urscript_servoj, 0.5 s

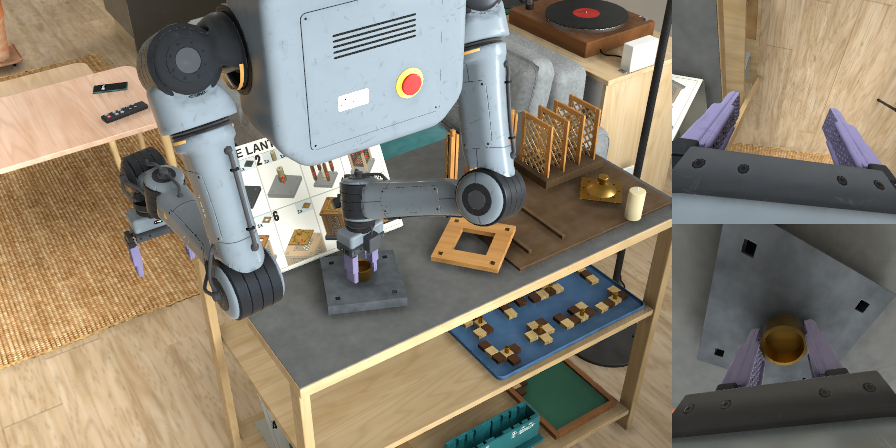R joints -32 -5 -26 103 50 -67 140, 190 -116 866, 0 0 -100, 23 -97 0, 45. L joints -27 -2 6 127 4 -100 -10, 275 280 1009, 0 0 -100, 0 100 0, 94. Torso joints 661. Base. Camera -991 533 1966, 72 -36 -59, -48 -87 -5
servoj([-0.5525, -0.0788, -0.4562, 1.7918, 0.8666, -1.1776, 2.4434]) # right
rq_move(132) # right
servoj([-0.4640, -0.0377, 0.1001, 2.2080, 0.0656, -1.7430, -0.1710]) # left
rq_move(0) # left
set_torso([0.661])
set_base([0.000, 0.000, 0.0000])

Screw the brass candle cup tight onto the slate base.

rq_move(67) # right
set_base([0.000, 0.000, 0.0005])
